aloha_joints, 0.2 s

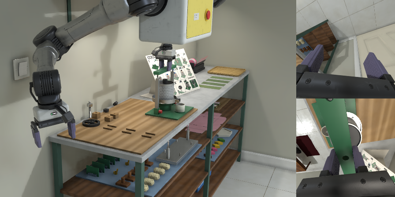R joints 31 94 -74 119 68 -52 -57, 272 -495 253, 0 0 -100, 100 1 0, 32. L joints 65 3 119 120 121 83 15, 168 517 228, -4 -8 -100, 53 84 -9, 94. Torso joints 631. Base. Camera -572 1347 668, 44 -85 -28, -89 -46 2
[1.139, 0.049, 2.083, 2.103, 2.111, 1.454, 0.270, 1.00, 0.533, 1.632, -1.287, 2.083, 1.194, -0.902, -0.987, 0.34, 0.631, 0.000, 0.000, 0.000]

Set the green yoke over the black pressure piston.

[1.139, 0.048, 2.084, 2.103, 2.111, 1.453, 0.271, 1.00, 0.531, 1.632, -1.287, 2.079, 1.194, -0.899, -0.989, 0.23, 0.631, 0.000, 0.000, 0.000]
